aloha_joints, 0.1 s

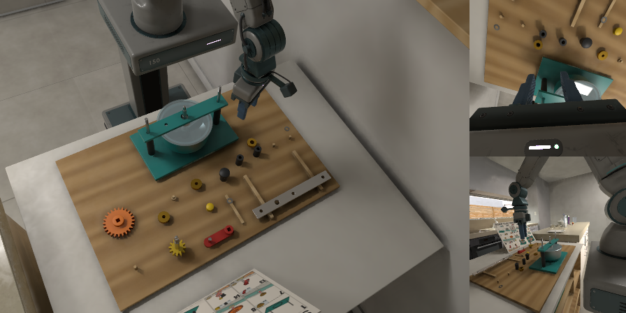R joints -1 20 6 116 -3 44 -17, 490 48 201, -1 0 -100, 45 -89 0, 42. Torso joints 579. Base. Camera 927 -333 954, -38 33 -87, 50 86 11
[-0.025, 0.356, 0.102, 2.032, -0.055, 0.763, -0.302, 0.38, 0.579, 0.000, 0.000, 0.000]

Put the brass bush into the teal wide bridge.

[-0.081, 0.405, 0.072, 2.024, -0.042, 0.712, -0.136, 0.38, 0.579, 0.000, 0.000, 0.000]
